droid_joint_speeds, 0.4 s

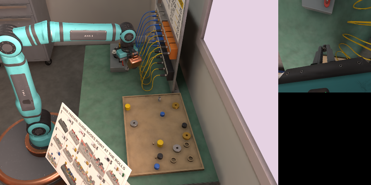R joints 11 -2 101 0 81 76, 623 -106 132, 0 0 -100, 100 6 0, 13. Base. Camera 192 -1101 1018, 32 63 -71, 90 -44 2

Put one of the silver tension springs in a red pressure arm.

[-0.37, 0.05, -0.09, 0.00, 0.02, 0.39, 1.00, 0.000, 0.000, 0.000]
